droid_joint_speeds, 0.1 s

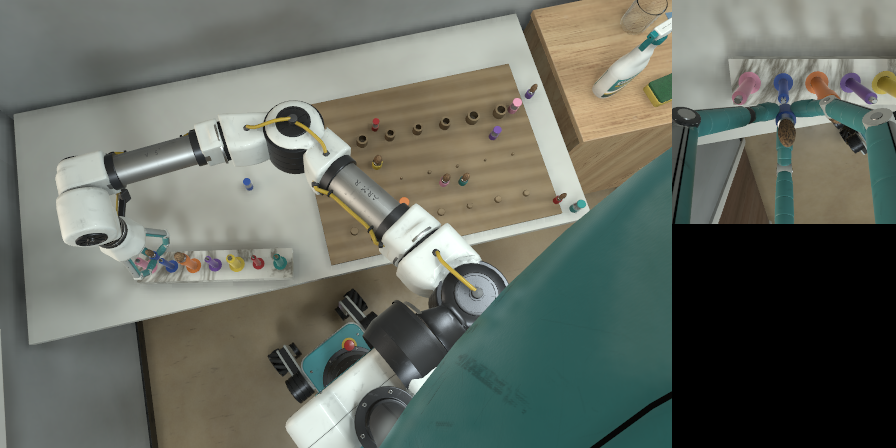R joints 87 -1 -85 70 -96 93 47, 498 183 166, 0 0 -100, -92 -40 0, 11, tips 0 -11 198, 12 7 199, -10 6 198. Torso joints 382. Base. Camera 91 1 1212, 20 -16 -97, -62 -79 0

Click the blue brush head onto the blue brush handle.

[0.00, 0.00, 0.00, 0.00, 0.00, 0.00, 0.00, 0.92, 0.000, 0.000, 0.000, 0.000, 0.000, 0.000, 0.000, 0.000, 0.000, 0.000, 0.000, 0.000, 0.00]
